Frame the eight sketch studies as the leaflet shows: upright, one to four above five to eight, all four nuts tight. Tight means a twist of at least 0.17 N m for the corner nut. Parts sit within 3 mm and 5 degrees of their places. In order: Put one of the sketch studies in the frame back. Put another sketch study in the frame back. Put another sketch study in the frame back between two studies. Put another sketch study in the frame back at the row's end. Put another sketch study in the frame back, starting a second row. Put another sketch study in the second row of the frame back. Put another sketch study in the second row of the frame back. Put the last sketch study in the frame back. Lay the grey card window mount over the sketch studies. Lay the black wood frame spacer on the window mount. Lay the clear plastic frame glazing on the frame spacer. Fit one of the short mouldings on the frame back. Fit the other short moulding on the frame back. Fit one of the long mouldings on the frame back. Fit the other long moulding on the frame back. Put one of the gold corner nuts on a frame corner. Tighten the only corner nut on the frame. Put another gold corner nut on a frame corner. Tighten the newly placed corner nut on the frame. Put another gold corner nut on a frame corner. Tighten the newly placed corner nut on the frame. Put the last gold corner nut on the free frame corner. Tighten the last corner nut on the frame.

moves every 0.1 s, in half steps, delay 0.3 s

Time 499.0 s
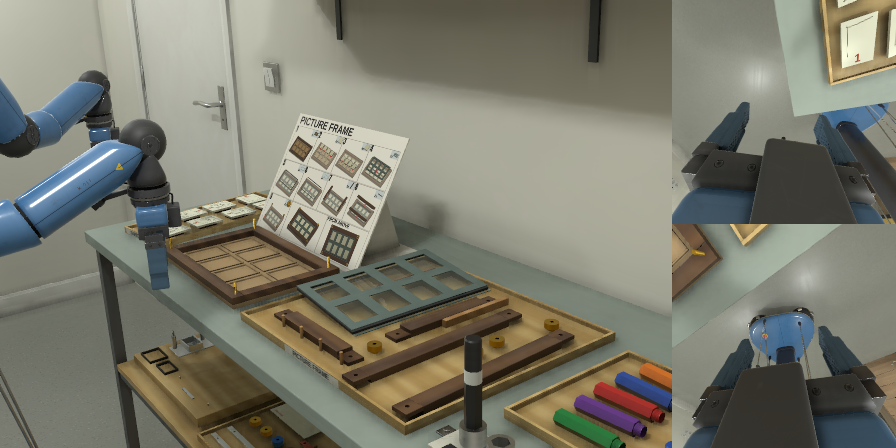C518 R419623567500600500522500402094e355589527 L347623743500600500522500402094e325577667

hold
B502502500
B507507500
B515514500
B521520500
B527526500
B531530500
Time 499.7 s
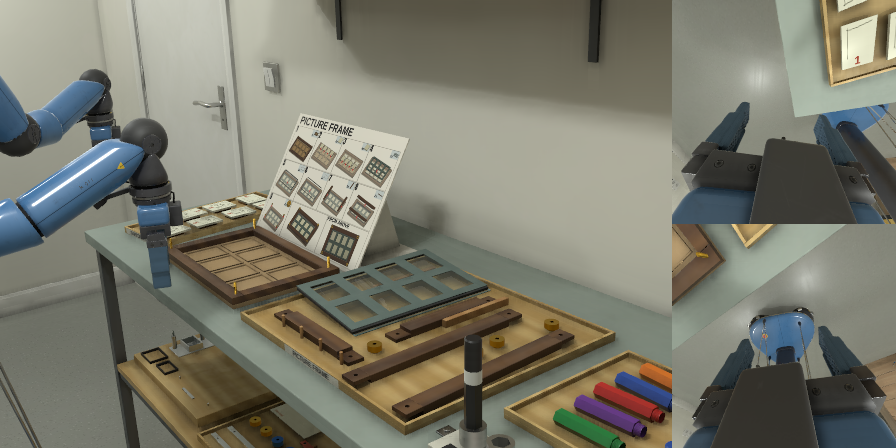C518 R420623569500600500522500402094e356589528 L348622745500600500522500402094e326577669

B533531500
B532531500
B531530500
L498496496 B529528500
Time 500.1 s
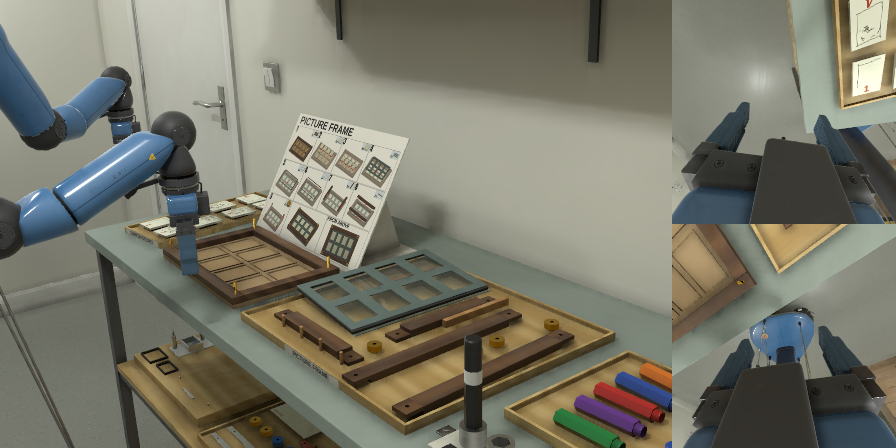C518 R430623584500600500522500402094e364589541 L359623760500600500522500402094e335577682

B525524500
B519518500
B512512500
hold
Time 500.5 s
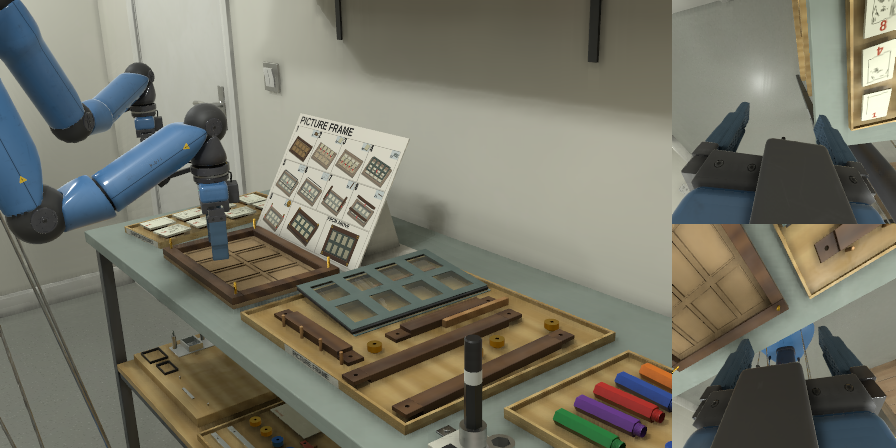C518 R441623600500600500522500402094e375589558 L369623776500600500522500402094e346577698

hold
hold
hold
hold
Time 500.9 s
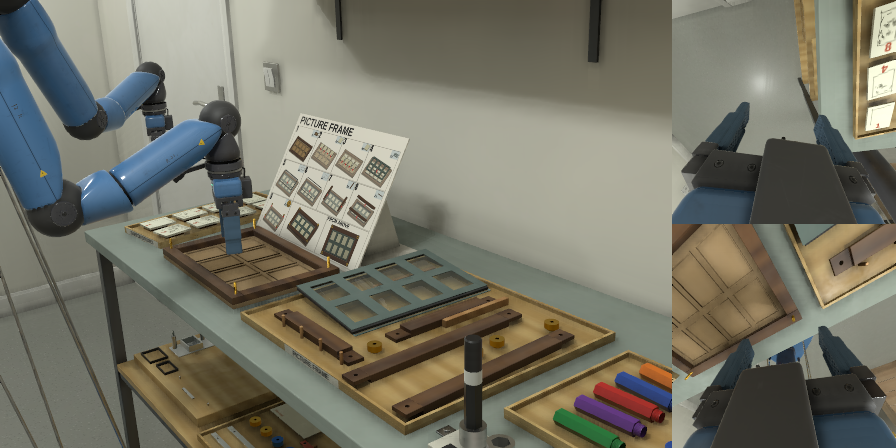C518 R444623606500600499522499402094e380589565 L373624781500600499522500402094e350577705

hold
hold
hold
hold
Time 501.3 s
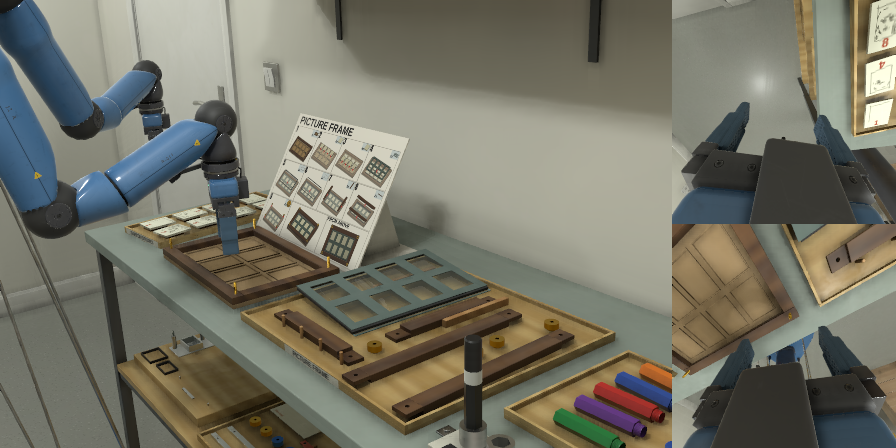C518 R443623604500600500522500402094e379589564 L372623780500600500522500402094e350577705

hold
hold
R500510500e500510500 L500510500e500510500
R500524502e500524500 L500526502e500524500
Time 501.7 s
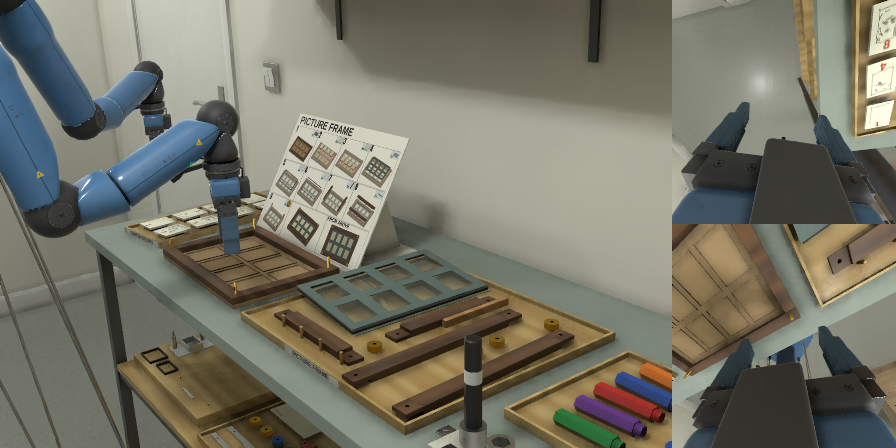C518 R444623605500600500522500402094e379589564 L372623781500600500522500402094e350577705

R500534502e500536500 L500536502e500536500
R500534500e502536500 L500534500e500536500
R500524498e500526500 L500522498e500526500
hold
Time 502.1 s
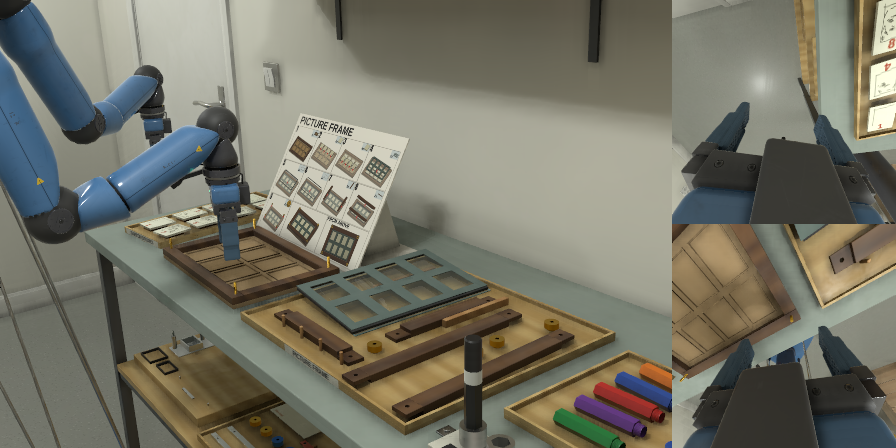C518 R444627605500600500522500402094e379592564 L372627780500600500522500402094e350580705

L500500500
hold
hold
R505500480500498500500 L503502484500496500478
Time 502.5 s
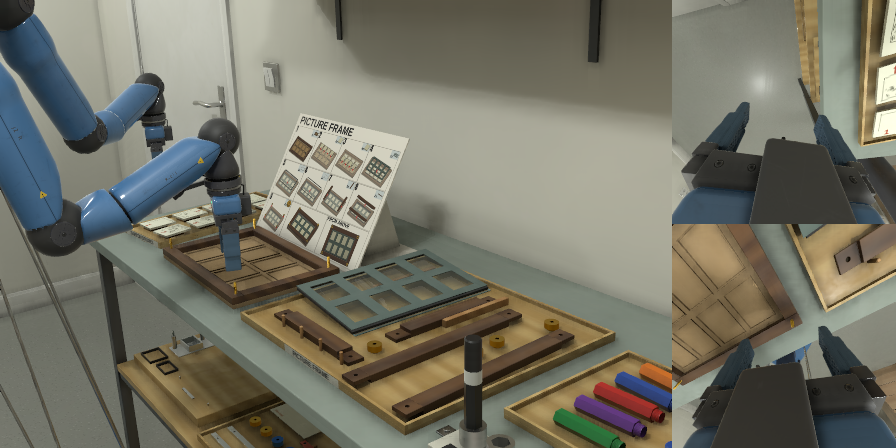C518 R444631605500600500522500402094e379597564 L372631780500600500522500402094e350586705

R509502455500494500500 L505502464500492500500
R515502431500490500500 L508504445500488500500
R520502414500488500500 L511508433500486500500
R519504410500488500500 L515510429500484500500
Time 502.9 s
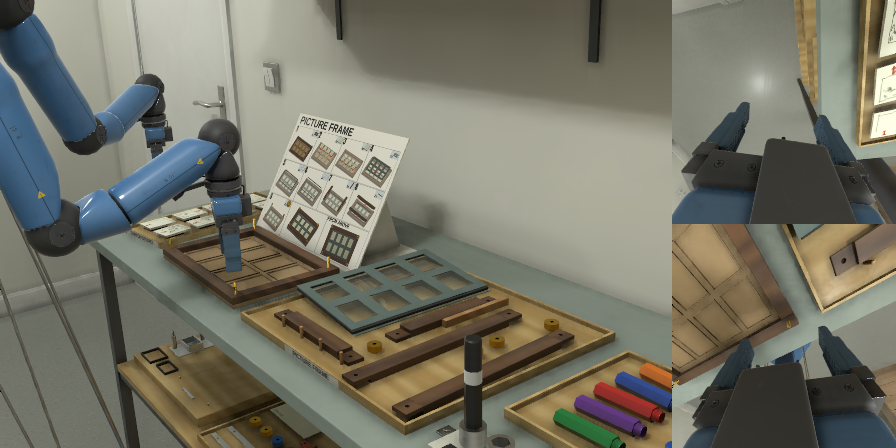C518 R444631602500600500523500403094e379597564 L372631778500600500524500403094e350586704

R518504412500488500500 L515508429500484500500
R518502416498488498500 L515508431500484500500
R516502419498488498500 L511508431498484500500
R514502421498488500500 L509506429498484500500
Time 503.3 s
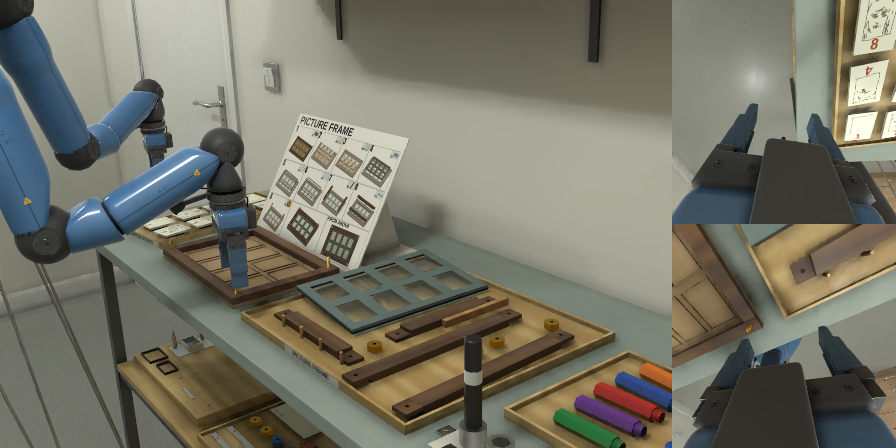C518 R448632583500600500532500405094e377598558 L375633763500600500535500406072e348592692

R516500421498490500500 L511504427500484500500
R518500418500490500500 L511500427500484500500
R518500416500488500500 L511498429498484498500
R518502414498488500500 L511502431498486498500
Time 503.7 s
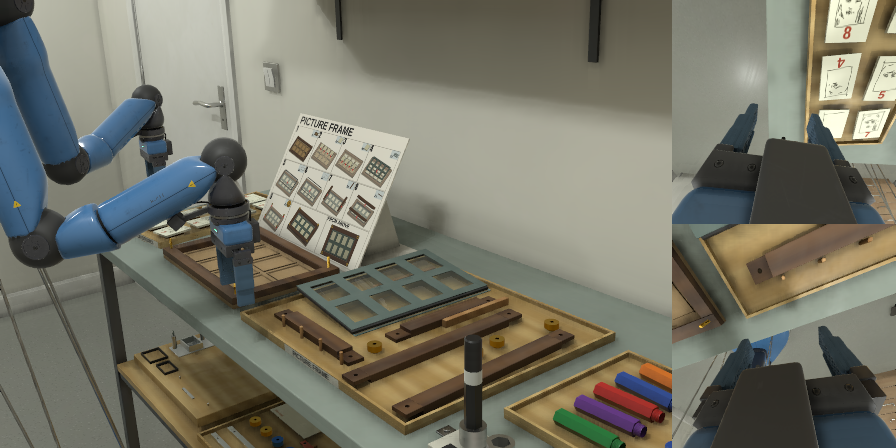C518 R451632565500600500541500409094e376599555 L377634748500600500546500411072e346597679

R518506412498488500500 L511508433500486500500
R516502415498488500500 L509514437500484500500
R514498421498488500500 L508520443498486500500
R512500439500492498500 L503526464498492500500
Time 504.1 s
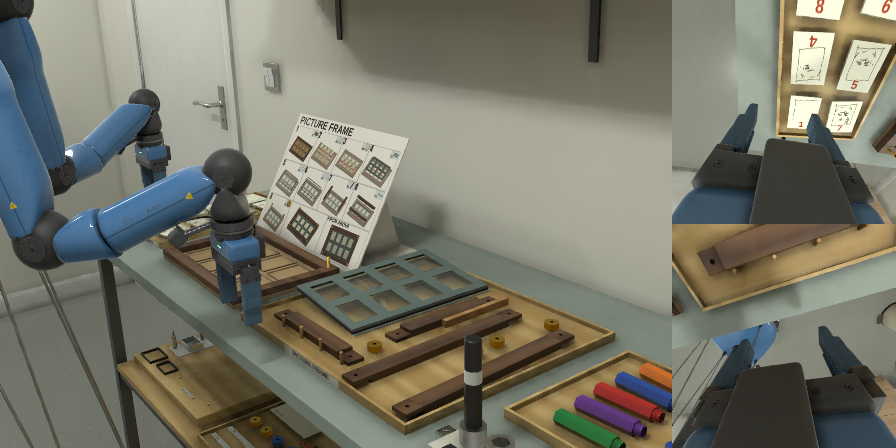C518 R455633546500600500549500413094e379598551 L380635732500600500556500417072e342599667

R507502457500494498500 L501530486
R502500478 L500520500
hold
hold
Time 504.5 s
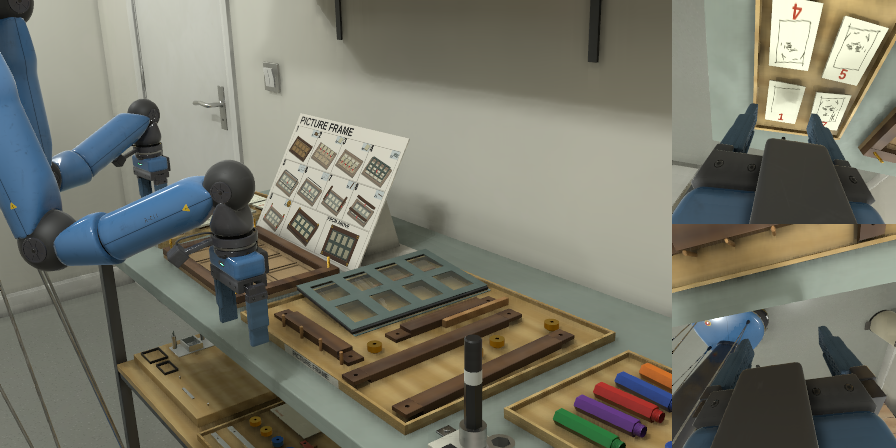C518 R458633530500600501555500417094e383597547 L381640722500600500563500423072e337600658

hold
L500504500500500500494
L500512500
L500518500
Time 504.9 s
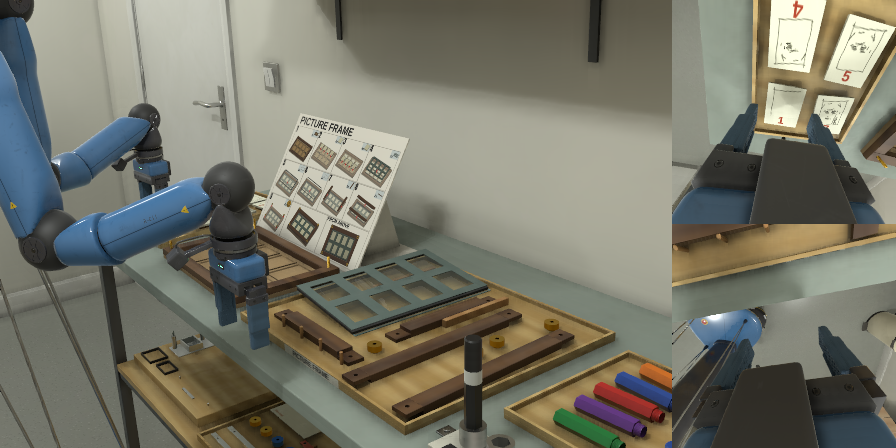C518 R458633529501600500556500417094e383597546 L381641722500600500563500423072e337600658

L500522502500500498504
L500524504
L500522502
L500516500
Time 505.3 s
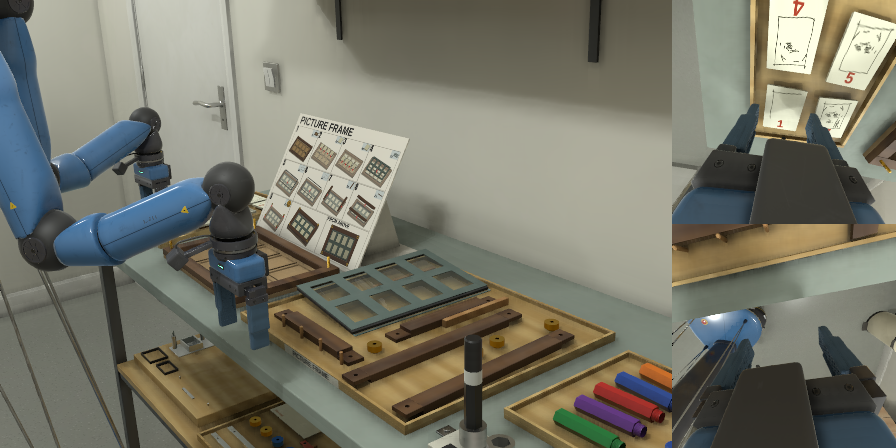C518 R458633528501600500556500417094e383597546 L381644722500600500563500423066e336600658

L500510500
hold
L500502500
L500500500500500500484
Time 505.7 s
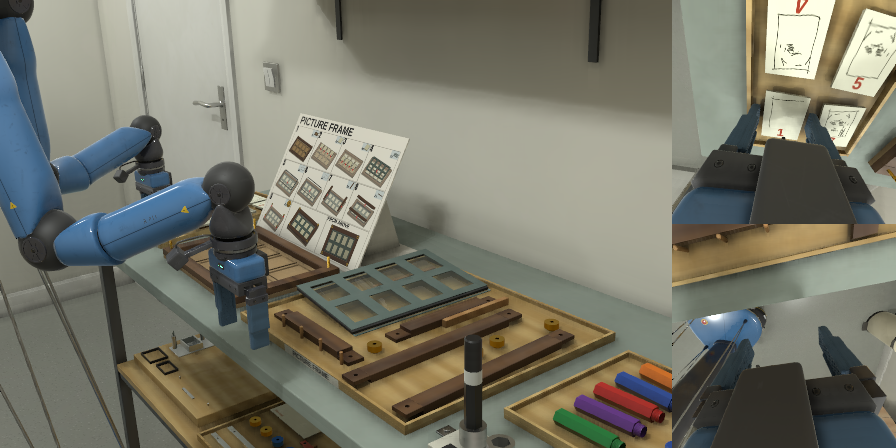C518 R458633529501600500556500417094e383597546 L381649722501600500563499423066e336600657

hold
hold
hold
hold
hold
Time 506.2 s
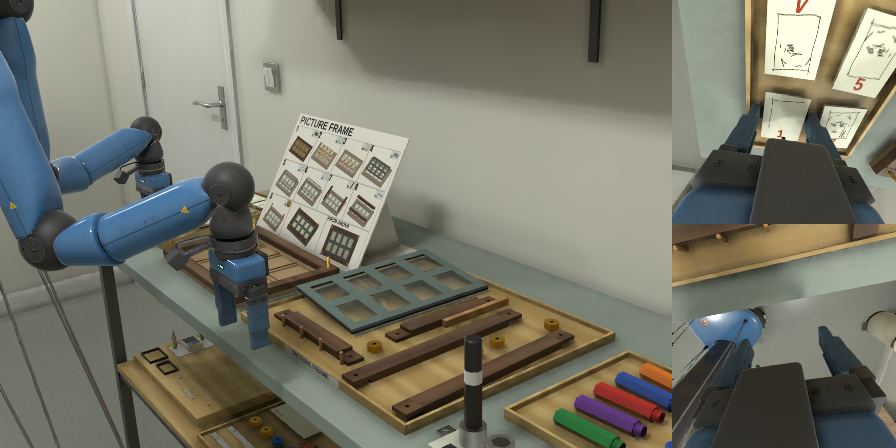C518 R458633529501600500556500417094e383597546 L381649722501600500563499423066e336600657

hold
L500500500500500500493
L500500500500500500504
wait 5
L498480500
L502460498502500502500
L521456484
L540464471
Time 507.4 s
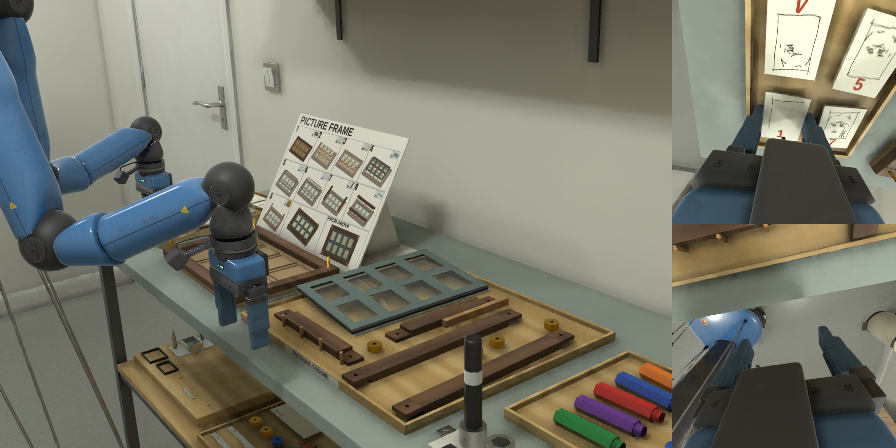C518 R458633529501600500556500417094e383597546 L381649722501600500563499423055e336600657

L555480462500504500500
L563494455
L569500453498504500500
L571500455498504500500
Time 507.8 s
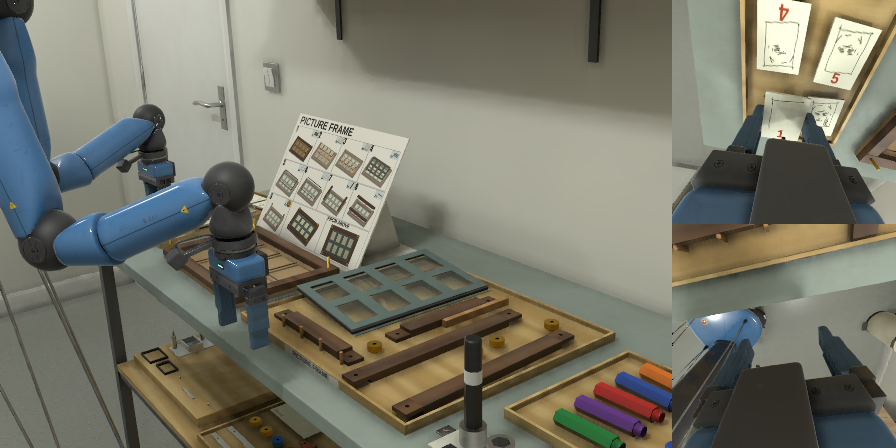C518 R458633529501600500556500417094e383597546 L386641719500600501563501423055e337600658

L571500453498504498500
L569502451500504498500
L568500449500504498500
L568498445498504498500
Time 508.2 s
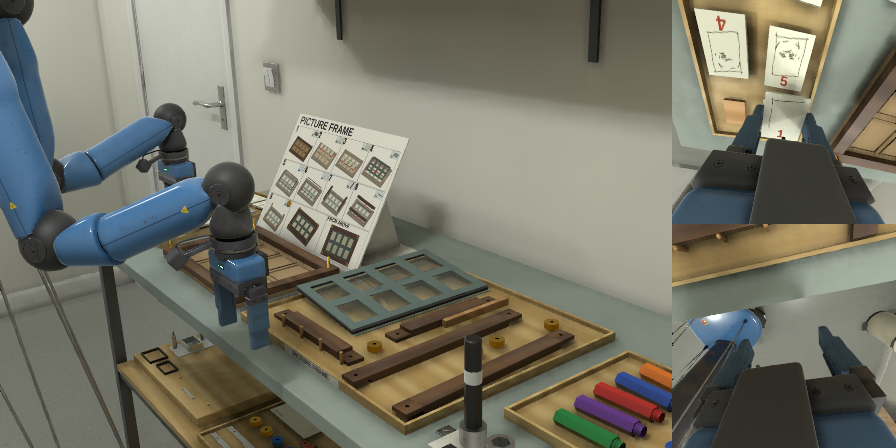C518 R458633529501600500556500417094e383597546 L400640709499600501561501420055e340600660

L566500449498504500500
L567502455500504500500
L565502455500504498500
L563500451500504498500
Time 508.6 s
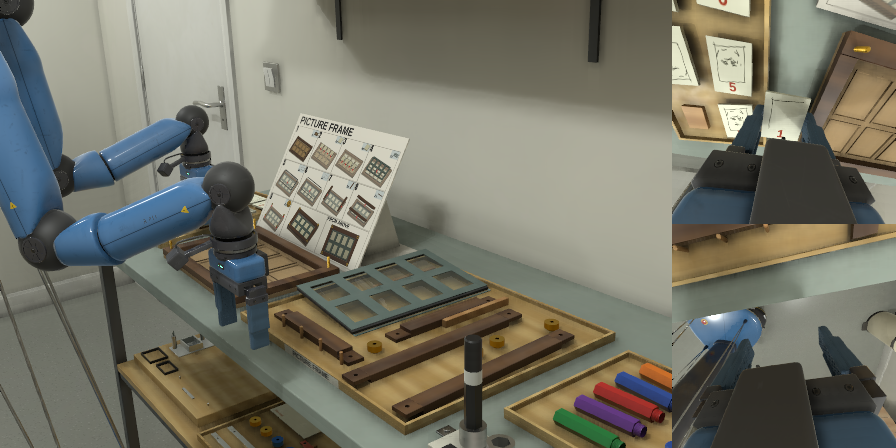C518 R458633529501600500556500417094e383597546 L416640697499600501558501419055e346599662

L561504451
L559510456498504500500
L538520471
L515526489
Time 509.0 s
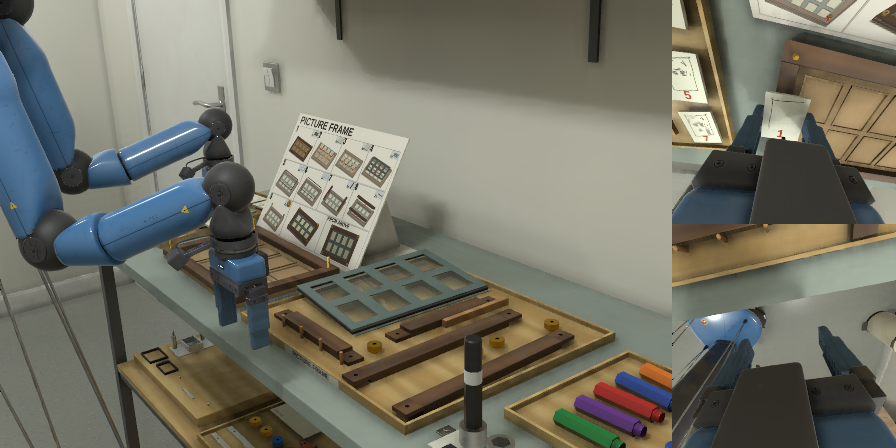C518 R458633529501600500556500417094e383597546 L430641686499600501556501417055e355598663

L502518498500500498500
hold
hold
hold
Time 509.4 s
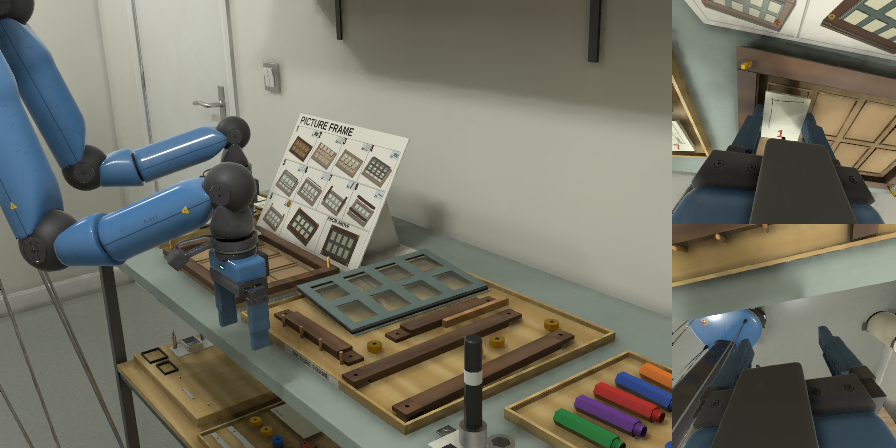C518 R458633528501600500556500417094e383597546 L439645679499600500554501416055e362596663

L500502500
L500504500
L500504500
L500506500
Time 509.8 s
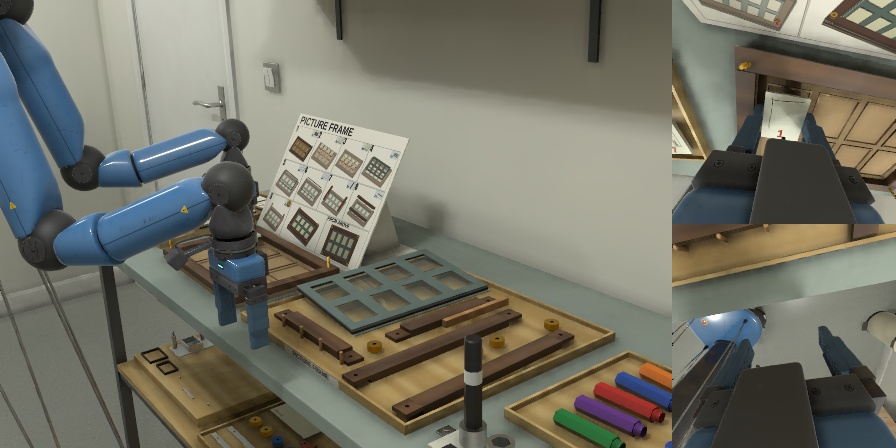C518 R458633529501600500556500417094e383597546 L438645679500600500554500416055e361596663

L500510500
L500510500
L500508500
L500508500
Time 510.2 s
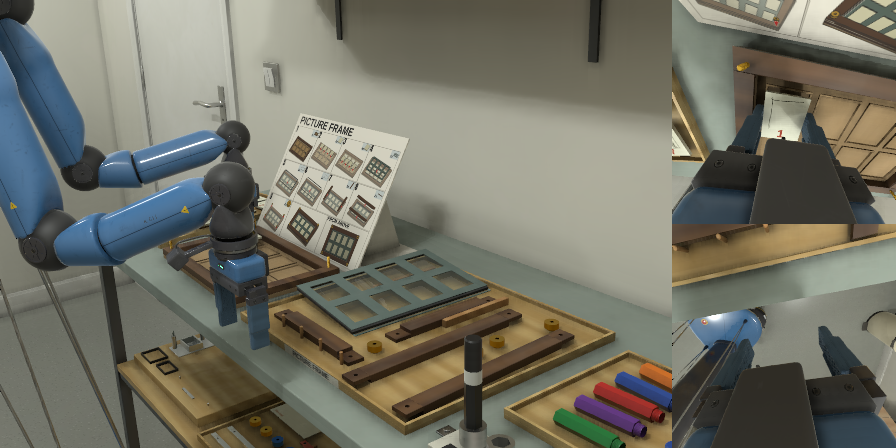C518 R458633529501600500556500417094e383597546 L439647679499600500554501416055e361596663

L500510500
hold
L500500500
hold
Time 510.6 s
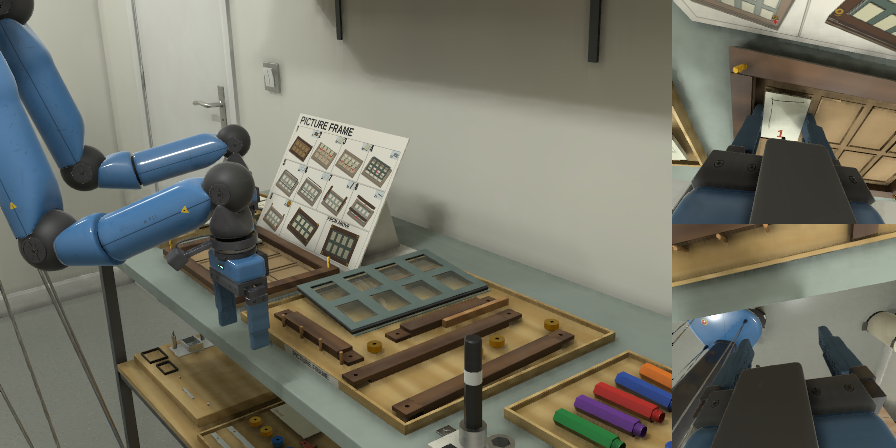C518 R458633529501600500556500417094e383597546 L439649679500600500554501416055e361596662

hold
hold
hold
hold
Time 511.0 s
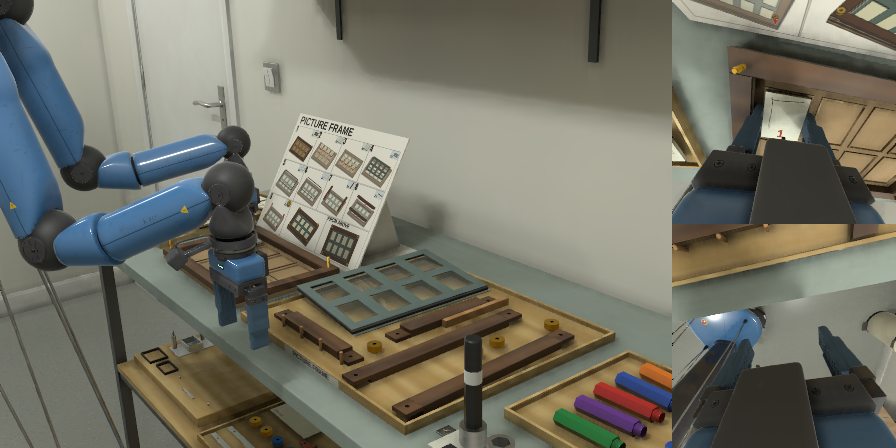C518 R458633529501600500556500417094e383597546 L439649679500600500554500416055e361596663

L500500500500500500514
L500498500500500500505
L498498500
hold
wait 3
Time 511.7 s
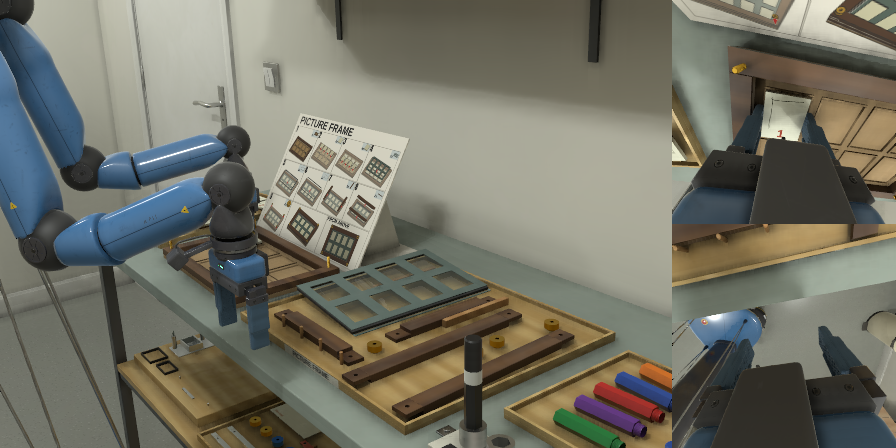C518 R458633529501600500556500417094e383597546 L438649679500600500554500416062e361596662

hold
L502478502
L502458504500502500506
L493454519500510500500
L483460535500518500500
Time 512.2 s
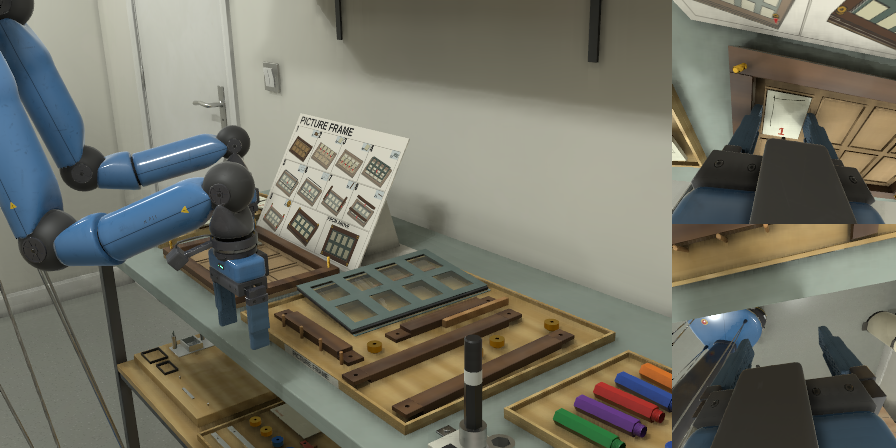C518 R458633529501600500556500417094e383597546 L438649679499600500554501416060e361596662

L474476552500524500500
L467492565500530500500
L465498567500534500500
L467498563500534500500
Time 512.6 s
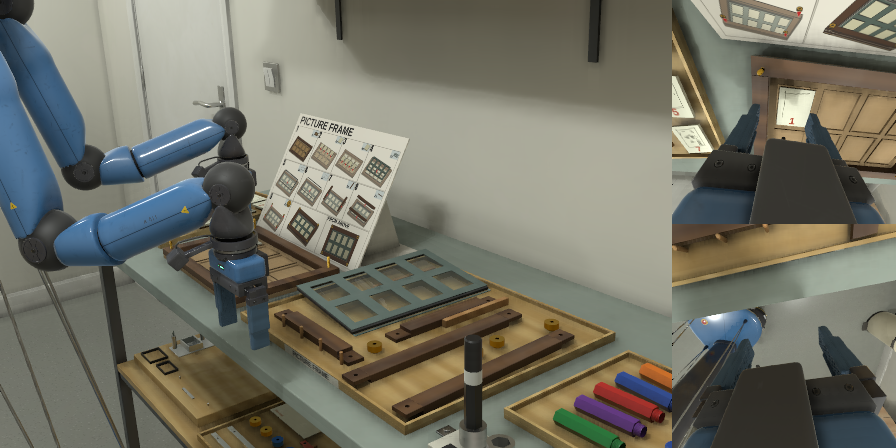C518 R458633528501600500556500417094e383597546 L437639685500600500546500411066e361596664

L469500563500532502500
L469500564500532502500
L469500564502534500500
L467500565502534500500
